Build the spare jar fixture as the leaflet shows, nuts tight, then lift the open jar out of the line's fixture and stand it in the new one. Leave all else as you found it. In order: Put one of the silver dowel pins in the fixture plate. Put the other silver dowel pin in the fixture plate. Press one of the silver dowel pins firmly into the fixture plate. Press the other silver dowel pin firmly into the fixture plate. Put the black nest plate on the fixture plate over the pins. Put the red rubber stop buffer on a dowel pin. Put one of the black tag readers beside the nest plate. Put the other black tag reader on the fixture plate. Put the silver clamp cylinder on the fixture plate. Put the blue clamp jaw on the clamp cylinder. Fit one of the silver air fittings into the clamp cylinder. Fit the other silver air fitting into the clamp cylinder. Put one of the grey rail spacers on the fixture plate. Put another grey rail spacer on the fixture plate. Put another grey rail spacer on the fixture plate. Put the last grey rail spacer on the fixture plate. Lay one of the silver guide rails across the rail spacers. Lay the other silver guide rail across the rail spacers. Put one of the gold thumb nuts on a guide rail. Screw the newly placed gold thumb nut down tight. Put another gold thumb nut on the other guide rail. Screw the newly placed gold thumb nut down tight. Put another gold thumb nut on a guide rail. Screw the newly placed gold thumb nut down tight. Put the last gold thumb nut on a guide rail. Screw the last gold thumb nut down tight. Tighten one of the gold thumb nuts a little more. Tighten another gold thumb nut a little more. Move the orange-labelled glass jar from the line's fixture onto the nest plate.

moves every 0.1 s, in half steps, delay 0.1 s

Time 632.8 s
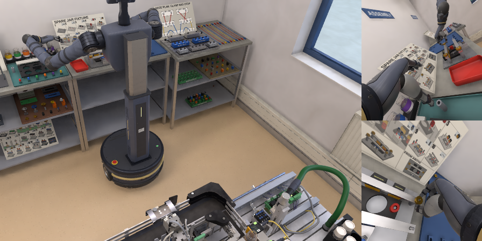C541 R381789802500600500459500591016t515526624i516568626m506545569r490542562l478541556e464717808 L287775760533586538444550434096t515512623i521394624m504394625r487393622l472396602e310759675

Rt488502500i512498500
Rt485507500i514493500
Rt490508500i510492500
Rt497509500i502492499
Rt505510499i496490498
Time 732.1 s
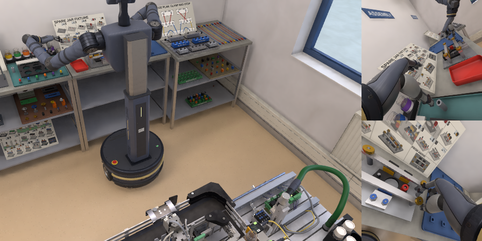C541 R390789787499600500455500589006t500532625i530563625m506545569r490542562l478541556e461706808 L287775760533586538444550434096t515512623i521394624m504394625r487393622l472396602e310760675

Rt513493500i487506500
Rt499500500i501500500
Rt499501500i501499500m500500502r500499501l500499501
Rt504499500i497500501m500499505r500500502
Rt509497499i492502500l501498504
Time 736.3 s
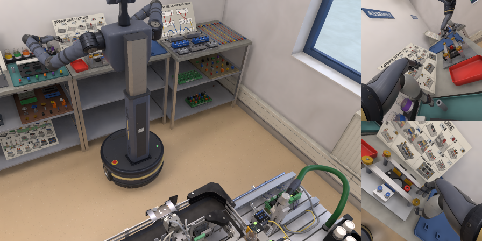C541 R390784787499600499433500575036t515521625i524572626m506572625r489540566l479539559e469701808 L287775760533586538444550434096t515512623i521394624m504394625r487393622l472396602e310760675

R500516500
R499516502t500501500i500498500m500499500
R502516501t501510498i500494499m500495499r500500499
R502514501t500504500i500496500m500496500r499500500l500500501
R500510500t501511498i499495499m500495499r500500499l500500499
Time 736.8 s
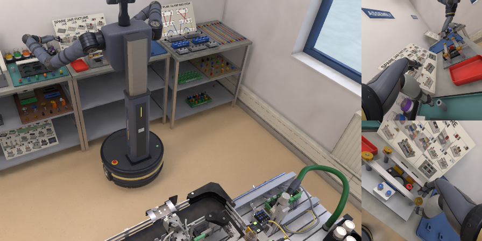C541 R390789787499600500433500575026t516528623i524568625m506569625r490540566l479539559e468704808 L287775760533586538444550434096t515512623i521394624m504394625r487393622l472396602e310760675

Rt501519495i499491498m499491497r500500497l500500497
R500500500t499497501i500501501m500500501r500500499l500500499
Rt500496501i501502501m500502501r500500501l500500501
Rt501511497i499494499m500495499r500501501l500500501
Rt503529489i498485495m499486494r500501498l500501498
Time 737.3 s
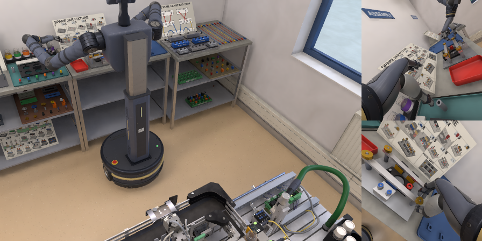C541 R390789787499600500433500575023t515528624i523566625m506566625r490540565l479539559e468705808 L287775760533586538444550434096t515512623i521394624m504394625r487393622l472396602e310760675

Rt504537483i498481493m499482492r500500497l501500497
Rt505534484r500500497l501501497
Rt505534484m500484493r500500497l501501498
Ri497483494l500500498
Rr500500497l500500498
hold
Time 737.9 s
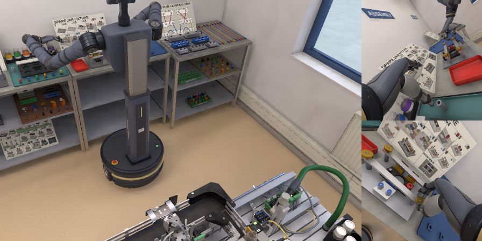C541 R390789787499600500433500574017t515532623i524563625m506564624r490540560l479540554e468705808 L287775760533586538444550434096t515512623i521394624m504394625r487393622l472396602e310760675

Rr500501497l500501498
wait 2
R500498500500510500500t506534484r499501498l500501499
R500498500500518500500
R500498500500520500500
R500498500500522500500
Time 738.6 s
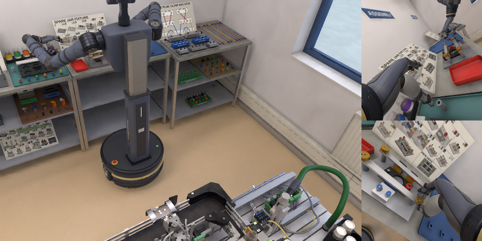C541 R390789787499600500440500580017t514532623i524563625m506564624r490542556l478542551e466706808 L287775760533586538444550434096t515512623i521394624m504394625r487393622l472396602e310760675

R498498499500522500500
R500498500500520500500
R500498500500520500500
R500498500500522500500
R502498501500522500500e478500495
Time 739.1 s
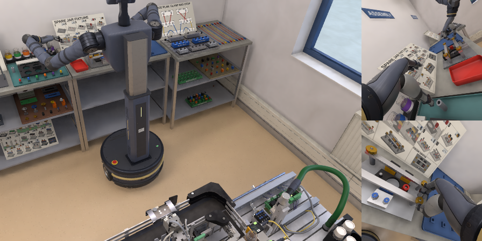C541 R390789787499600500457500590017t514532623i524563625m506564624r490542556l478542551e460708808 L287775760533586538444550434096t515512623i521394624m504394625r487393622l472396602e310760675

R502500501500522500500
R502498501501522498500
R502498501498520499500
R502500501500520500500t508534484r500501499
R502500501500522500500
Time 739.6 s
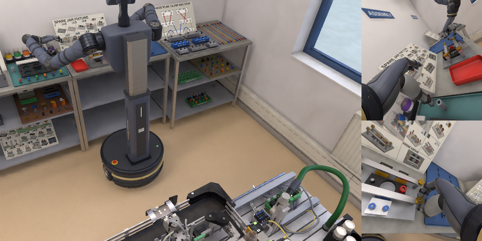C541 R390789787499600499475500597017t513532623i524563625m506564624r490542556l478542551e455709807 L287775760533586538444550434096t515512623i521394624m504394625r487393622l472396602e310761675

R502500501500522500500
R502500501500522500500
R502500501500522500500
R500500503500522500500
R502500501498522499500t510535483
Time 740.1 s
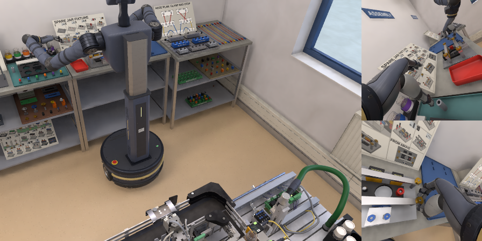C541 R389789787499600500495500600017t513532623i525563625m506564624r490543556l478542551e451711806 L287775760533586538444550434096t515512623i521394624m504394625r487393622l472396602e310761675

R502500501498522499500
R502500501500522500500
R504500501500520500500
R504500501500520500500
R502500501500522500500
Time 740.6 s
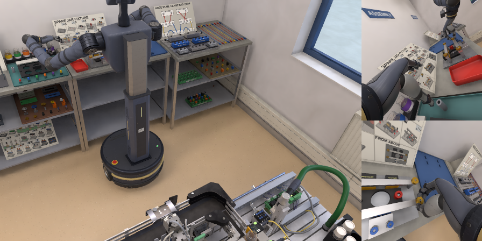C541 R389789787499600500515500599017t515532623i525562625m507564624r490543556l478542551e447713805 L287775760533586538444550434096t515512623i521394624m504394625r487393622l472396602e310761675

R502500501498522499500e482494493
R502500501498522499500e478480492 Le503492500
R503500500500516500500
R503500500500510500500
R504500501500508500500
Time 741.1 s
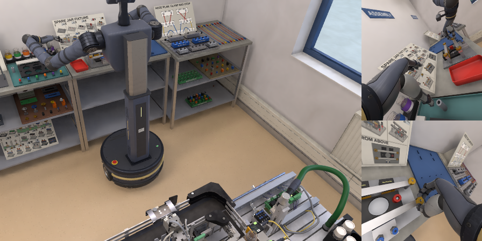C541 R389789787499600500531500595016t513532623i524562625m507564625r490543556l478542551e443712804 L287775760533586538444550434096t515512623i521394624m504394625r487393622l472396602e310760675

R504500501500508500500t512535483m499482492
R503500500498508499500e493492497
R503500500498508499500
R503500500500508500500e493490497
R503500500500508500500
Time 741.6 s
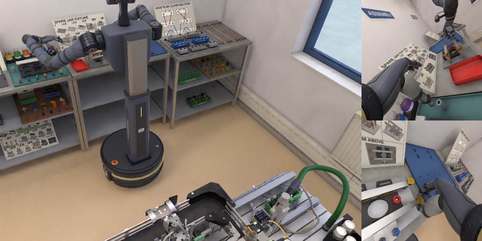C541 R389789787499600500538500593016t514532623i525562625m507564625r490543556l478542551e442710803 L287775760533586538444550434096t515512623i521394624m504394625r487393622l472396602e310760675

R503500500500508500500e493490497
R503500500500508500500
R503500500500508500500
R503500500497508500500t513535482i496484493
R502500501497508500500
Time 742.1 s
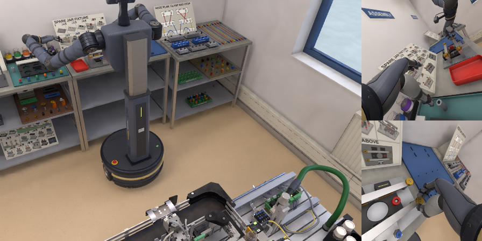C541 R389789787499600501544500590016t514532623i525562625m507564625r490543556l478542551e440709802 L287775760533586538444550434096t515512623i521394624m504394625r487393622l472396602e310760675

R503500500500508500500
R503500500500508500500
R500500500500510500500
R502500501500510500500
R502500501500508500500
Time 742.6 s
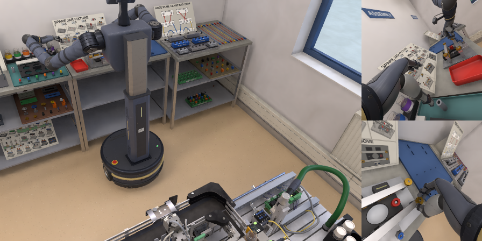C541 R389789787499600500550500587017t516532623i524563624m507564625r490543556l478542551e440710802 L287775760533586538444550434096t515512623i521394624m504394625r487393622l472396602e310760675

R502500501500508500500
R502500501499508502500
R502500501499508502500
R501500498500508500500
R501500498500510500500
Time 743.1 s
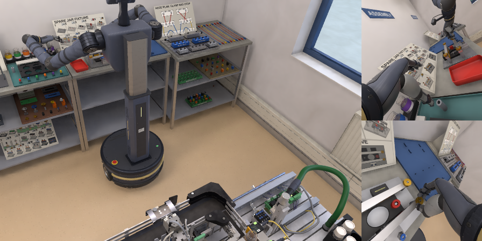C541 R389789787499600500555500584017t516532623i524563624m507564625r490543556l478542551e439711802 L287775760533586538444550434096t515512623i521394624m504394625r487393622l472396602e310760675

R500500500500510500500
R502500501500508500500
R503500500499508502500
R502500501499510502500
R502500501500510500500
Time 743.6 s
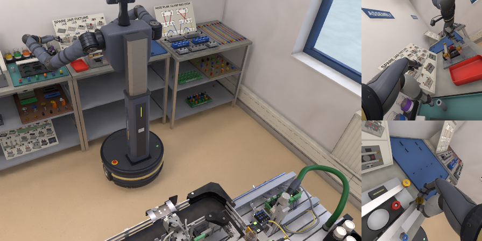C541 R389789787499600500561501580017t516532623i524563624m507564625r490543556l478542551e439711802 L287775760533586538444550434096t515512623i521394624m504394625r487393622l472396602e310760675

R503500500500508500500
R502500501500508500500
R502500501498510499500
R503500500500510500500
R503500500500508500500i497484494m498481491
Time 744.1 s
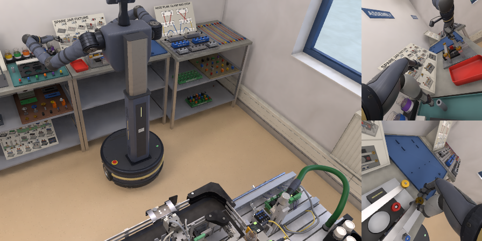C541 R389789787499600500566500575017t515532623i524563624m507564625r490543556l478542551e438712801 L287775760533586538444550434096t515512623i521394624m504394625r487393622l472396602e310760675

R503500500500508500500
R503500500499510502500
R503500500499510502500
R503500500500508500500
R503500500500508500500
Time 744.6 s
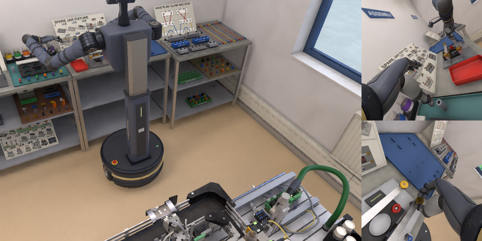C541 R389789787499600500571501571017t515532623i524563624m507564625r490543556l478542551e438713801 L287775760533586538444550434096t515512623i521394624m504394625r487393622l472396602e310760675

R502500501500498500500
hold
hold
hold
hold
R503500500499506502500t512536482i497483494
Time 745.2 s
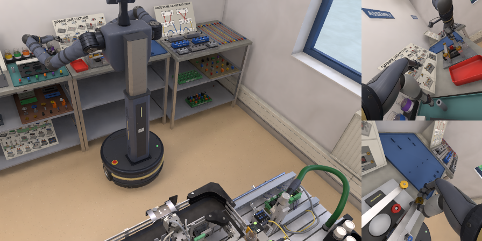C541 R389789787499600500570500572017t515532623i524563624m507564625r490543556l478542551e438713801 L287775760533586538444550434096t515512623i521394624m504394625r487393622l472396602e310760675

R503500500499512502500t512537481m498481490
R503500500500512500500
R500500500500512500500e491492498
R500500500500510500500
R502500501500508500500i497481493m502484492
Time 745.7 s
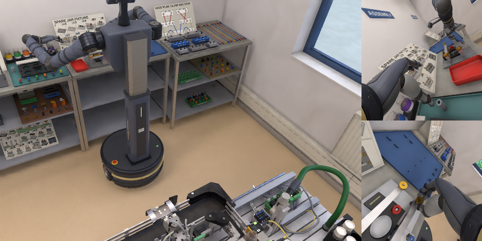C541 R389789787499600500575501566016t515532623i524563625m503563624r490543556l478542551e437712801 L287775760533586538444550434096t515512623i521394624m504394625r487393622l472396602e310759675

Re497492497
R502500501500506500500
R502500501
R502500501499506502500
R502500501499508502500
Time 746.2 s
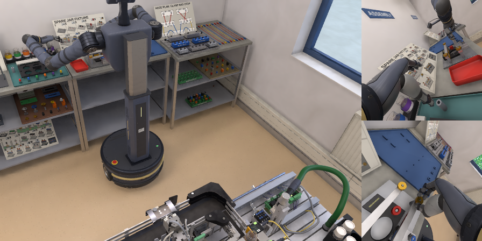C541 R389789787499600501577500563016t515532623i525563625m504563624r490543556l478542551e436711800 L287775760533586538444550434096t515512623i521394624m504394625r487393622l472396602e310760675

R502500501500512500500
R502500501500512500500
R502500501500512500500
hold
Rt497527486i496483492m501481490
